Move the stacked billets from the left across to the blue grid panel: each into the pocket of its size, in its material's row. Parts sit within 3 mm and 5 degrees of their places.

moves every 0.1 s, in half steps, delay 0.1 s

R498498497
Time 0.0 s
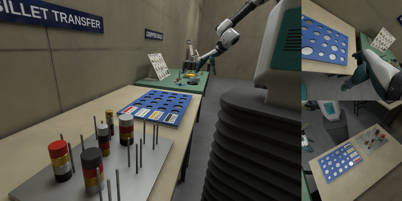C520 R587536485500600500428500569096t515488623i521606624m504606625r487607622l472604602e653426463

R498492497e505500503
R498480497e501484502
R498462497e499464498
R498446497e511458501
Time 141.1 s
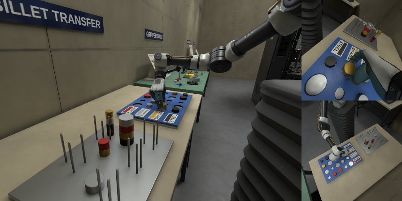C520 R519575445518598492460500408038t515520624i524573626m506572625r490543556l478541551e584513432

hold
R500494497
R499496498
R499500498
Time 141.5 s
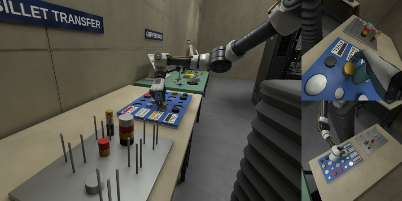C520 R519575445518598492460500408038t515520624i524573626m506572625r490543556l478541551e583513431

R500504497i498482495m500485494
R502506496t503532490
R502506496
R503506498
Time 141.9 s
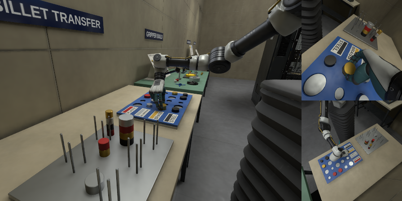C520 R518577445518598492460500408038t515520624i524573625m507572625r490543556l478541551e582514430

R503504498t503533489m499485495
R503500498
hold
hold
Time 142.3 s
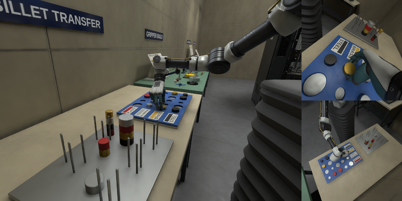C520 R519579445518598492460500408038t515520624i524573625m506572625r490543556l478541551e581515430

hold
Rt502524494i498487497m500489497
Rt501507499i500496499m500497499
Rt500499500i500501500m500501500
Rt500497500i500503500m500503500
Rt500494500i500505500m500505500
R500490497t500487500i500514500m500514500r500499502l501498503
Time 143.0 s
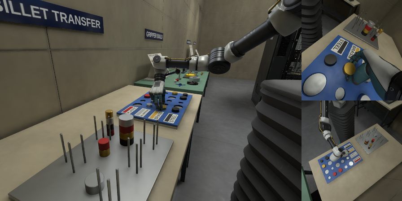C520 R519579445518598492460500408045t515516624i524576626m506575625r490543556l478541551e581515430

R500472497t500490500i500510500m500511500r500498506l500498505
R501454492t500495500i500506500m500507500r500498505l500499504
R492442468r500497504l500499502
R480444439t500501500i500499500r500498503l500500502
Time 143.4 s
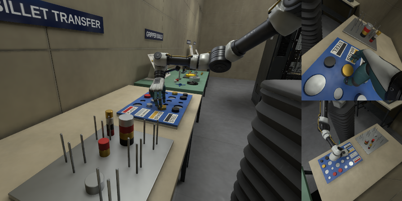C520 R518572443518598493460500408064t515507625i524586626m506586626r490540561l478540555e585513432

R467448414t500501500r500499503
R462454400500502500500l501500502
R459460394r500500502l501500502
R459464394498504501500r500501502
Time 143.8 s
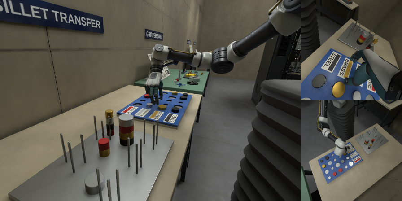C520 R510563425518598493460501408063t515508624i524585626m506586626r490539564l479539557e585516430

R459464394l500500502
R461464393
R459464394500502500500
R458464393
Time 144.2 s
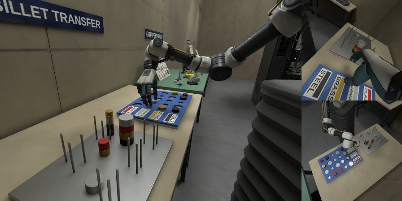C520 R502556405517598492458500409063t515508624i524585626m506586626r490540566l479539559e578523420

R459464394500502500500
R459466394500502500500
R461474393
R460482392500502500500
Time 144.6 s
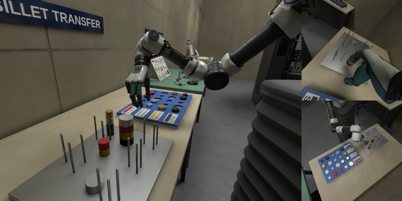C520 R493550384517598492457500410063t515508624i524585626m506586626r490540566l478539559e567529402

R460490392500502500500
R458494390500504500500
R458498390
R458502390501502502500
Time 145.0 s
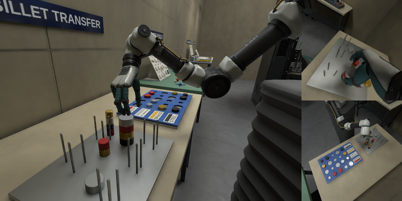C520 R484550363518598491455500411063t515508624i524585626m506586626r490540566l478539559e558530381

R461516393
R463534399501502502500
R463546402
R464550403500502503500
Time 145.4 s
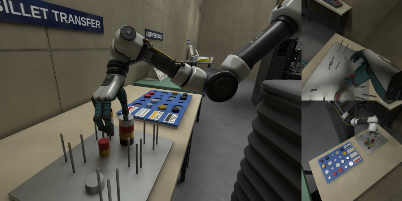C520 R476556342518598491454500411063t515508624i524585626m506586626r490540566l478539559e552526363

R465554405500502503500
R467558411
R473556427501502502500
R482550448
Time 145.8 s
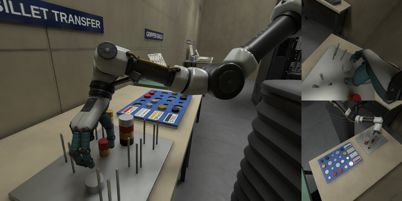C520 R469567325518598491454501411063t515508624i524585626m506586626r490540566l478539559e548520352

R490536472
R498522491500502503500
R500510500
R503506500
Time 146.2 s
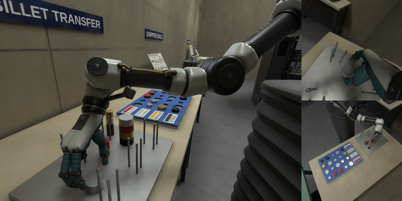C520 R468573322517598491453500412063t515508624i524585626m506586626r490540566l478539559e547518351

hold
hold
hold
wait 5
R503512500t500511500i500489500m500488500
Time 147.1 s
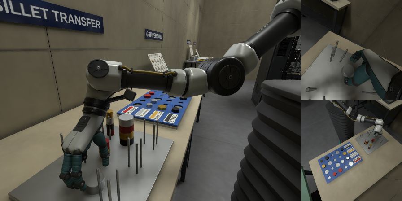C520 R468574322517598491453500412063t515508624i524585626m506586626r490540566l478539559e547518351

R503524500t500512500
R503526500t500511500i500488500m500488500
R502518499t500509500
Rt500499500i500499500m500499500
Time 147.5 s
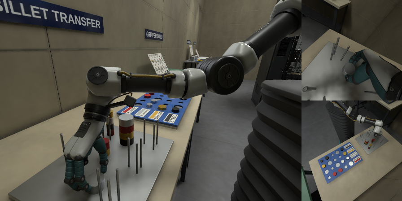C520 R468578322517598491453500412042t515518625i524575626m506575626r490540566l478539559e546518351

R503502498t502516496i499491498m500492497r500500499l500500499
Rt504533490i498482496m500484494r500500497l501500497
Rt505544482i497477493m499478491
Ri497477493r500500497
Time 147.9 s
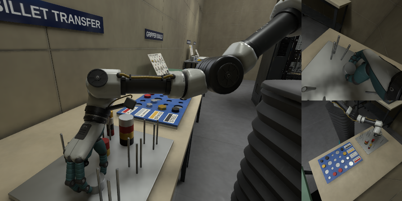C520 R468579322517598491453500412038t515520624i524573625m506573625r490540564l479539557e546517352

Rt505543483i497475493m499478492r500500497l501501498
Rt504539485i497477493m500480493l501500498
R502494499t503531490i498481495m501484495r500500497l500500498
R503474500t502524494i498486497m501488497r500500497l500500498
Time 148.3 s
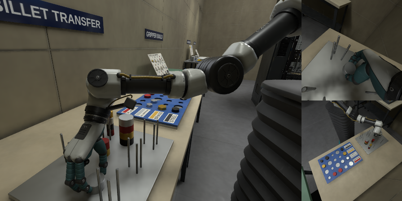C520 R468579322517598491453500412038t515520624i524573625m505572625r490540561l479539555e546518351

R502450503500502500500t501518496i499489498m501491498l500500498
R501420517500508500500t501515497i499490498m500492498r500501497l500501498
R501404537500514500500t500514497i499491498m500493498l500501498
R500404567500522500500t501516497i499490498m500492498
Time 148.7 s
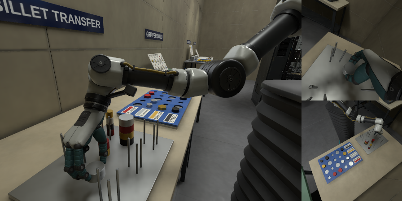C520 R468566326516598490449500414039t515519624i524573626m506573625r491541557l479540552e549521352

R502422586499528498500t501523495i498487498m500489497r499501499l500501499
R501438601500534497500t503532491i498483496m500485495
R502446606502536499500t503534490i498482496m500484495r499502499
R505448609500538500500t503532490i498483495m500485495
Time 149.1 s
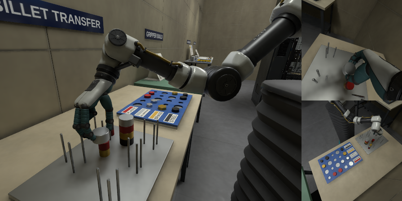C520 R468553345514598487431500427038t515519624i525572626m506572625r490542556l478541551e552526363

R508452609500538500500t503530491i497484496m499486495
R510464609500540500500t503528492i497485496m499487495
R512478611502540499500t503526493i498486496m499488496
R513490612500540500500t503525494i499487497
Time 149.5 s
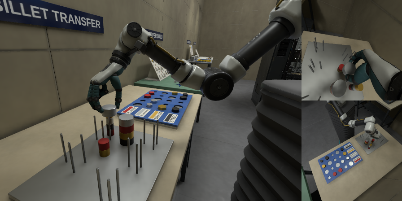C520 R469546367510598484414500449038t515519624i524572626m506572625r490542556l478541551e556529378

R514494614500540500500t502524494m500489497
R517500612500542500500
R520506612502542499500i498487497m500490497
R523510609500540500500
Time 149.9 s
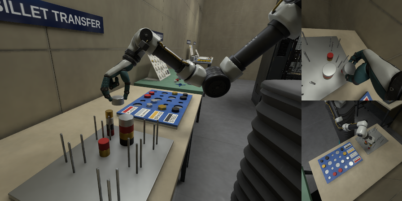C520 R472547389505598481403500475038t515519624i524573626m506572625r490542556l478541551e565531395

R524512611500540500500
R528514608500540500500
R529514607502542499500
R531514606502542499500t502525494i498486497m500489497
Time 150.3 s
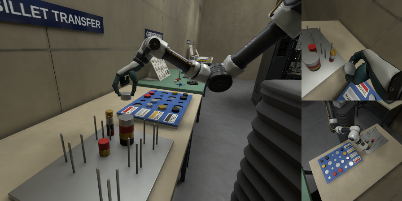C520 R477550411500598480400500502038t515519624i524573626m506572625r490542556l478541551e576529411

R531512606501540502500
R535512605501540502500
R536514607500540500500
R539514604500542500500
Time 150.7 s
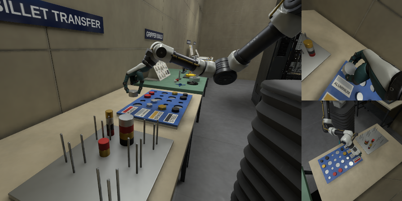C520 R483554433494598481404500530038t515519624i524573626m506572626r490542556l478541551e588524424

R539514604502542499500
R543512602503540500500
R543512602502540499500
R547514601500540500500
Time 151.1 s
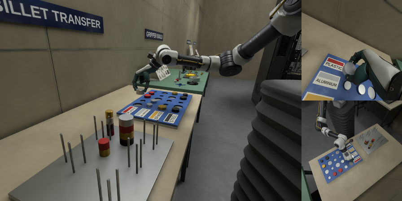C520 R491557454490598484416500555038t515519624i524573626m506572626r490542556l478541551e597516434

R548514602500542500500
R551514600501542502500
R551512600502542499500t501524494i499487497
R554514597502542499500
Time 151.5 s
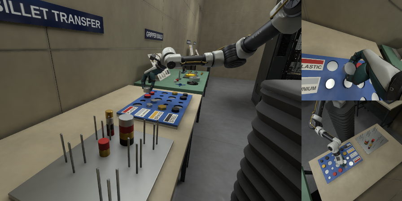C520 R501561474485598487435500576038t515519624i524573626m506572626r490542556l478541551e603507440

R556512599502542499500
R560514598500542500500
R559512596500540500500
R562514594502540499500
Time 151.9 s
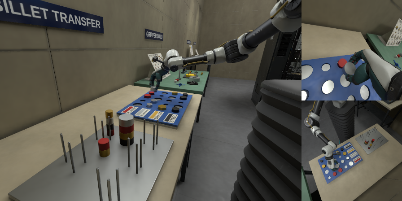C520 R512564494482598491459501591038t514519624i524573626m506572626r490542556l478541551e605503443

R565514594502540499500
R566516593503540500500
R563518588501540502500
R554526572502534499500
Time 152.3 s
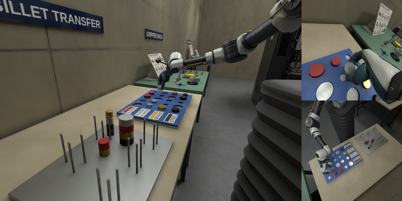C520 R524568514481598497485500599038t514519624i524573626m506572626r490542556l478541551e602505441

R541532549502524499500
R523528523502512499500
R509518505
R501508494
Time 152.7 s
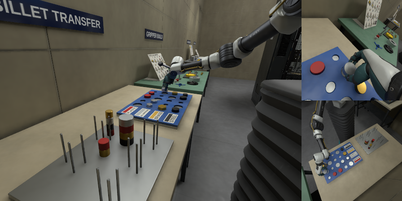C520 R530574521481598499497500600038t514519624i524573626m506572626r490542556l478541551e596509438

R501502494
hold
hold
Rt503524494i498486497m500489496
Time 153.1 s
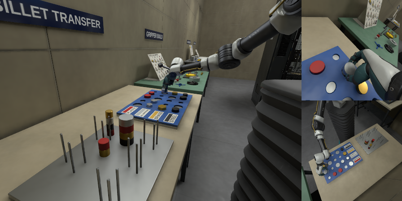C520 R530575521481598499496500600038t514519624i524573626m506572626r490542556l478541551e595510437

hold
hold
hold
hold
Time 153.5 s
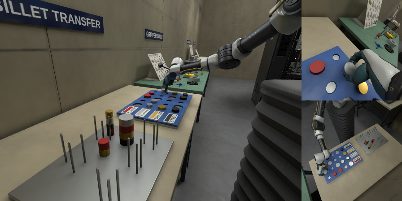C520 R530575521481598499496500600038t515519624i524573626m506572625r490542556l478541551e595510437

R502494493t503525493m500488496
hold
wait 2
R503494495t502526493i498485496
R505496496
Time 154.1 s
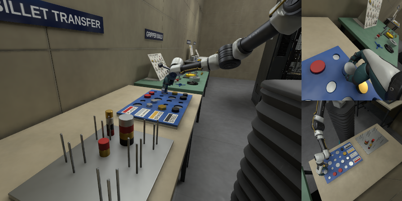C520 R530575520481598499496500600038t515519624i524573626m506572625r490542556l478541551e596510437

R505500496
R505504496
R503506495
R502506496t502527493
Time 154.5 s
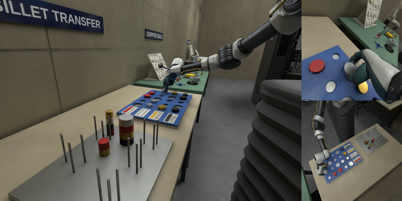C520 R530577520481598499497500600038t515519624i524572625m506572625r490542556l478541551e595511437

R501506494
R502504496
R502500496
R502498496
